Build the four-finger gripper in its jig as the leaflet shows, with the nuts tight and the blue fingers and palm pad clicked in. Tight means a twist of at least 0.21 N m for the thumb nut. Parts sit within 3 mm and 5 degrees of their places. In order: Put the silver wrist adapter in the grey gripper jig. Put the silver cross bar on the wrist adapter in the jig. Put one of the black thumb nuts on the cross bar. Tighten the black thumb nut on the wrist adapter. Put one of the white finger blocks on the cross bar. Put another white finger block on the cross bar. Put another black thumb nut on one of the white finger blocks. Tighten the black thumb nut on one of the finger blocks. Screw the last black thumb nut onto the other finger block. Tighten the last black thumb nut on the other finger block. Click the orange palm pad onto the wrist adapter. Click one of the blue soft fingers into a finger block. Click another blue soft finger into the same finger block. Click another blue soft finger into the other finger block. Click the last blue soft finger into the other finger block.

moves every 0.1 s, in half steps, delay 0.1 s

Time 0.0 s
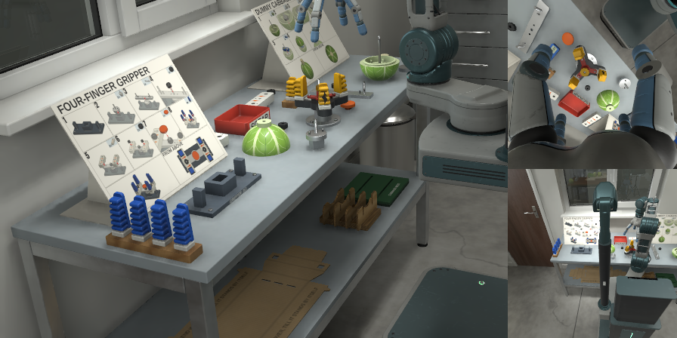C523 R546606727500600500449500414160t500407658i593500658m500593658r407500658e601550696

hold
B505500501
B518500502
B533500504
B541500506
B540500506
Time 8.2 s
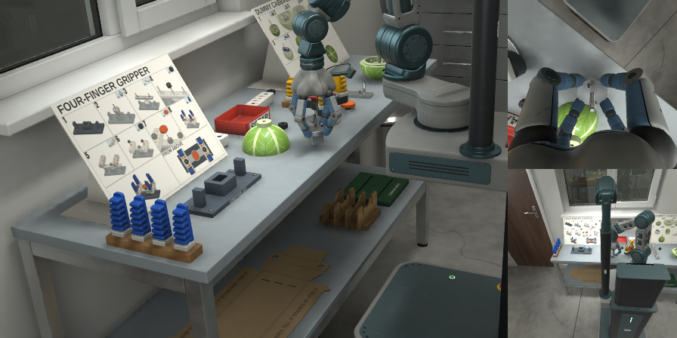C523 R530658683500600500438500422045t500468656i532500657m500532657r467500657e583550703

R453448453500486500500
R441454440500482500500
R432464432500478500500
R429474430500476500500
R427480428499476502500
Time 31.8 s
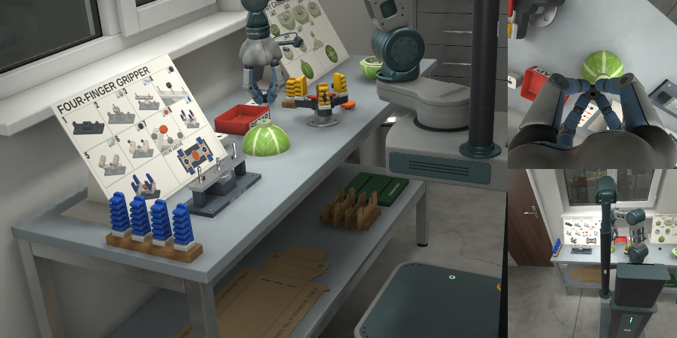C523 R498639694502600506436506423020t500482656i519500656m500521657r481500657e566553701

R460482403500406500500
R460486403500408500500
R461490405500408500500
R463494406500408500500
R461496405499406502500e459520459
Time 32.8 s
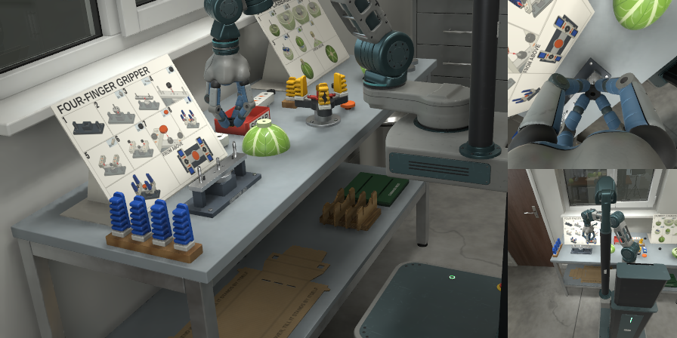C523 R477636643496600502586504450020t500482656i519500656m500521657r481500657e545560676

R468520421499424502500
R473522437499436502500
R478526449499450502500
R487526470499470502500t500526484i461501471m500459469r540501470
R493522486499486502500i461501471r540501470
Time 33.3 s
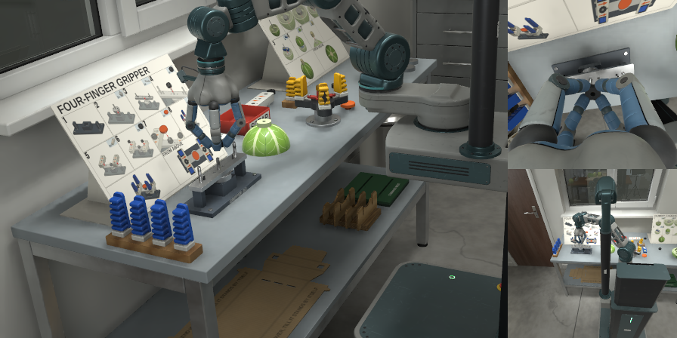C523 R470642625496600499600504508020t500482656i519500656m500521657r481500657e534567664

R500512497i461501471r540501470
R500504500500500500500i461501470r540501469
Ri461501470r540501469
R500500500i461501471r540501470
Ri461501471r540501470
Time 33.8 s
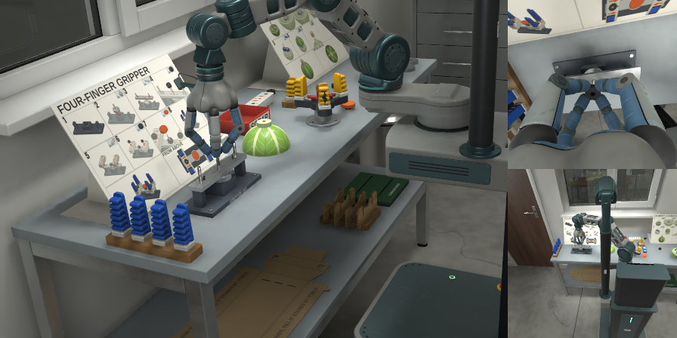C523 R470644624496600499599504511020t500482656i519500656m500521657r481500657e533568663

R502504501498500499500i461501471r540501470
R500510503498500496500i461501471r540501470
R500514503i461501471r540501470
R500516500i461501470r540501469
R500516500i461502470r540502469
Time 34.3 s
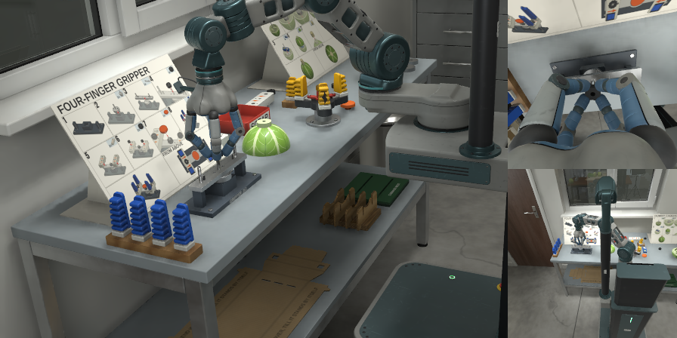C523 R470646624498600498599502511020t500482656i519500656m500521657r481500657e532569663

R500518500i461502471r540502470
R500520500i461502471r540502470
R500520500i461502470r540502469
R502516501i461502470r540502469
R500510500i461502470r540502469
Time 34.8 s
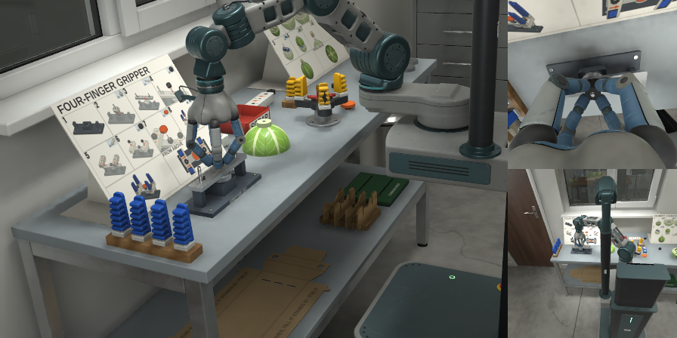C523 R470651624498600498599502511020t500482656i519500656m500521657r481500657e531570663

R500504500i461502471r540502470
Ri461502471r540502470
Ri461502471r540502470
Rt500525485i461502471r540502470
R500504500500508500500i461502471r540502470
R500504500500546500500i461502471r540502470
R500504500500588500500i461502471r540502470
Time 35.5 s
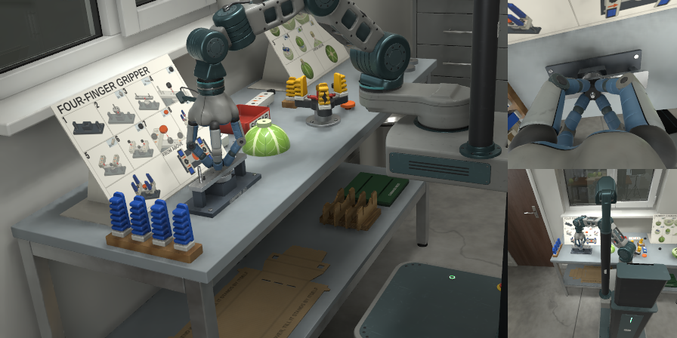C523 R470652624498600498600502505020t500482656i519500656m500521656r481500657e531571663

R502504501500610500500i461502471r540502470e504498495
R502504501500614500500i461502471r540502470
R502504501498614499500i461502471r540502470
R500504500498614499500i461502470m500459468r540502469
R501504498500614500500i461502470r540502469
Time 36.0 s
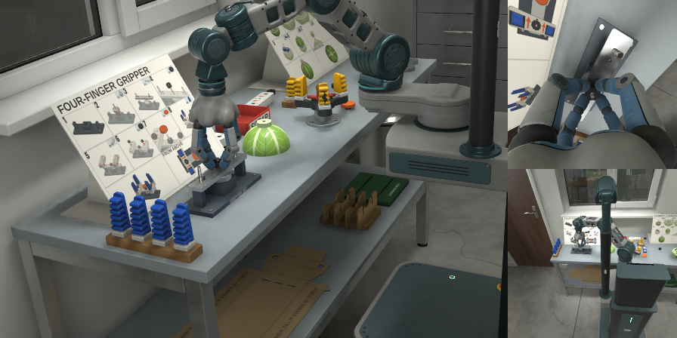C523 R470652624497600500558502419020t500482656i519500656m500521656r481500657e532569661

R501504498500614500500i461502471r540502470
R501504498500614500500i461502471r540502470e497504492
R501504498498614499500i461502471r540502469
R501504498498614499500i461502471r540502469
R501504498500614497500i461502471r540502469
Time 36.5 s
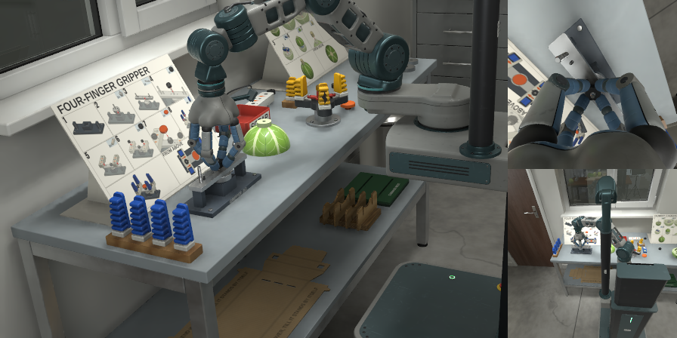C523 R470652624498600502468502405020t500481656i519500656m500521656r481500657e531569659

R501504498500614500500i461502471r540502469
R501504498500614500500i461502470r540502469
R500504500498614499500i461502471r540502469
R500504500498614499500i461502470r540502469e492504503
R500504500500614500500i461502470r540502469
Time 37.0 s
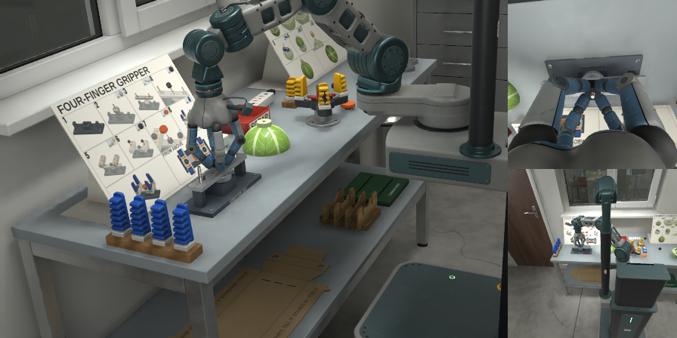C523 R470652624502600502400502490020t500481656i519500656m500521656r481500657e530569658

R500504500500612500500i461502470r540502469
R500504500498614499500i461502470r540502469
R500504500498614499500i461502470r540502469
R498504499500614500500i461502470r540502469
R498504499500614500500i461502470r540502469
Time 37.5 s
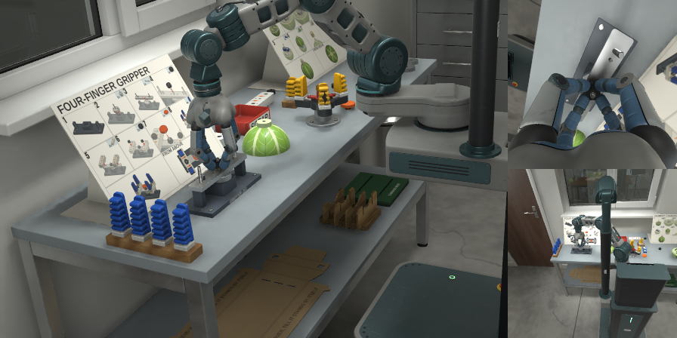C523 R470652624503600500441502581020t500481656i519500656m500521656r481500657e529568658

R500504500500614500500i461502470r540502469
R500504500500614500500i461502471r540502469
R500504500500614500500i461502470r540502469
R500504500500606500500t500519490i469502480m500467478r532502479e504496501
R500504500500568500500t500507497i489501494m500488494r512501494
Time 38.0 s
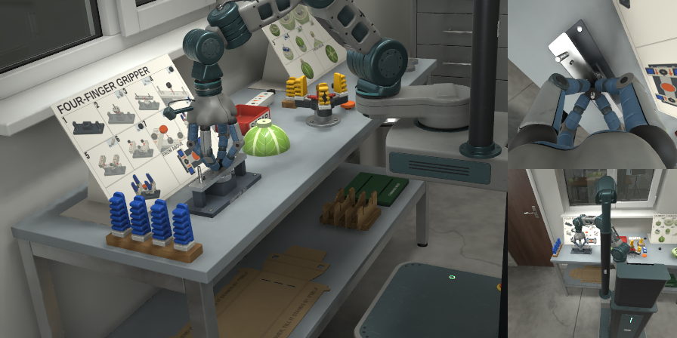C523 R470652624502600497531502595020t500481656i519500656m500521656r481500657e530565657

Rt500499500i501500500m500501500r499500500
Rt500497500i503500500m500503500r497500500
Rt500496500i504500500m500504500r496500500
R500504500500500500500
R500500500
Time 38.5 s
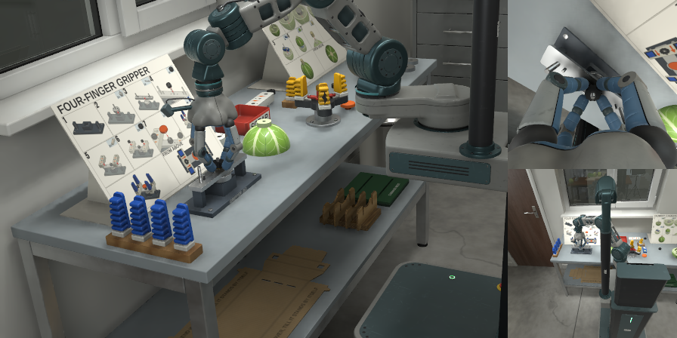C523 R470653624501600497558502582028t500477657i523500657m500525657r477500657e530565658

Rt500497500i502500500r498500500
R500498500500494500500
R500498500502456501500i502500501m500501501r498500501
R502498501503414503500t500499501
R502496501503392503500
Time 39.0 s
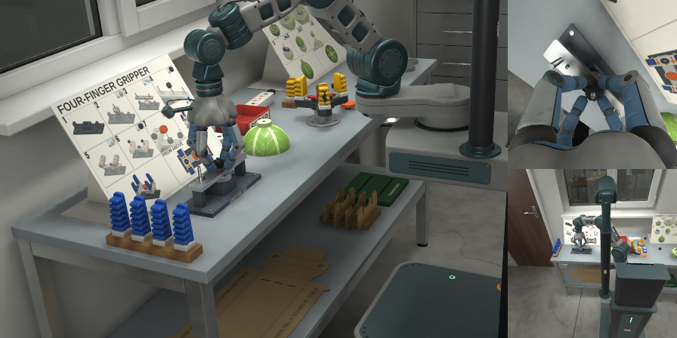C523 R470652624501600497546502589033t500474657i526500657m500526657r474500657e530565658

R502496501503388503500
R500498500503390503500
R500500500503390500500
R500500500501390498500
R500500500500390500500
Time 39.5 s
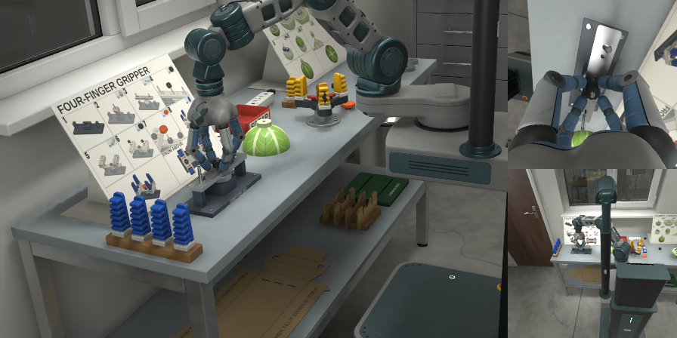C523 R470652624500600500441500581034t500473658i527500657m500527658r473500658e531566658

R500500500500390500500
R500500500500388500500
R500500500500388500500
R500500503500390500500
R501500498500390500500e499510507
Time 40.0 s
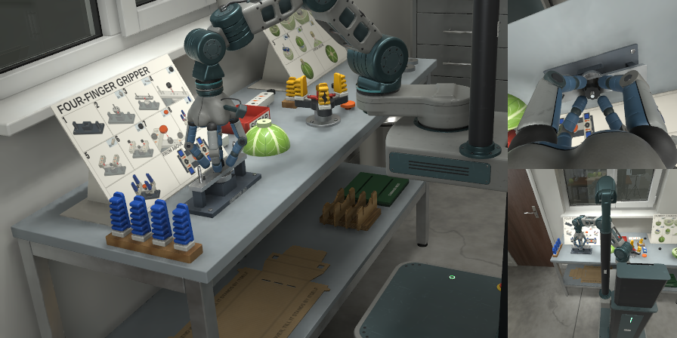C523 R470652624500600500400500491034t500473658i527500657m500527658r473500658e530567659

R500500500500390500500
R502500501500390500500
R500500500500390500500
R500498500502390501500
R500498500502390501500
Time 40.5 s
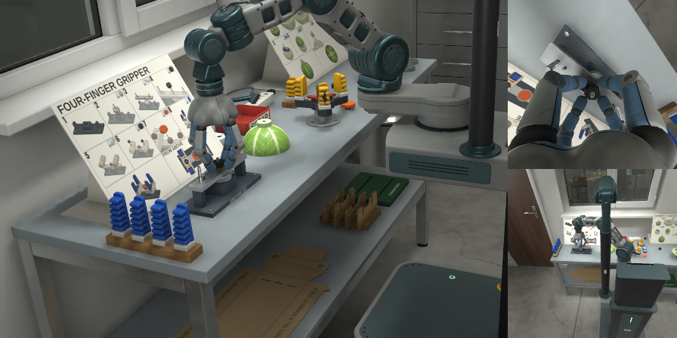C523 R470652624500600500447500415034t500473658i527500657m500527658r473500658e530569660

R500500500500390500500
R500502500500390500500
R500500500500390500500
R500498500500388500500e500510506
R500500500500388500500
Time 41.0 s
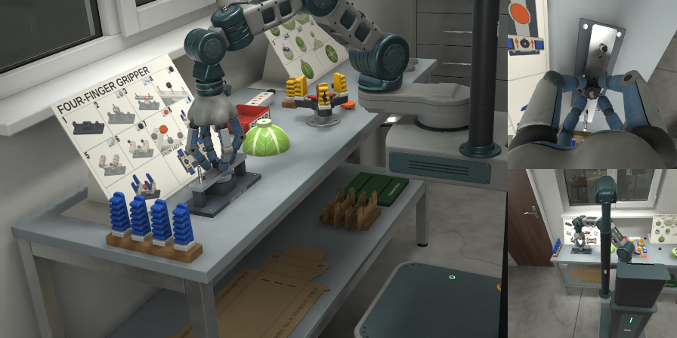C523 R470652624500600500554500416034t500473658i527500657m500527658r473500658e530570661

R500500500502390501500
R501500498502390501500
R501500498500398500500t500506500i495500500m500495500r506500500
R499500502500436500500
R499500502500476500500t500506500i495500500m500494500r506500500
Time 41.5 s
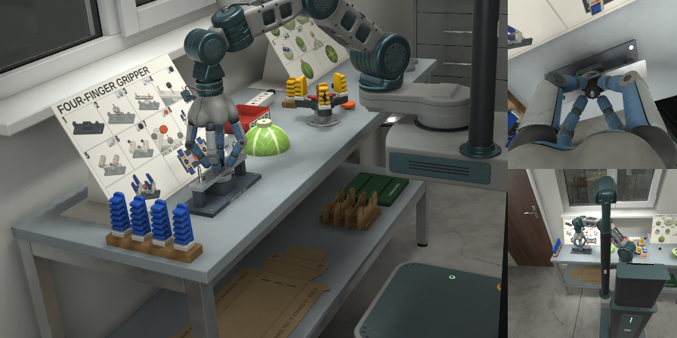C523 R470652624500600500600500496029t500477658i525500658m500525658r476500658e530572661

Ri495500500m500494500r506500500
Rt500502499i499500499m500498499r502500499
Rt500513493i483500491m500483491r518500490
Rt500523486i467500479m500467479r533500478
Rt500530481i458500469m500458469r542500468
Rt500528482i459500470
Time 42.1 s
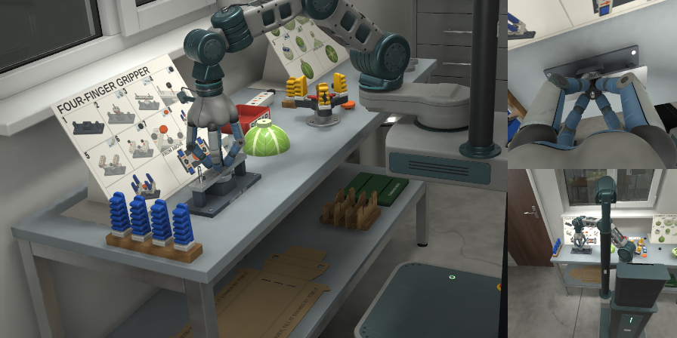C523 R470652624500600500600500501020t500481657i520500657m500520657r481500657e530572661

Ri460500470
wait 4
R500496500
hold
hold
R500496500499546502500
R500496500499592502500
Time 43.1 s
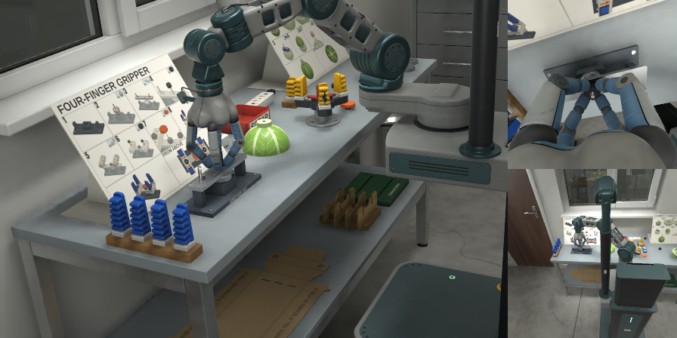C523 R470652624500600500600500497020t500481657i520500657m500520657r481500657e530572661

R500496500500610500500
R500498500500610500500e501498498
R500498500500610500500
R500496503500610500500
R500496500500612500500
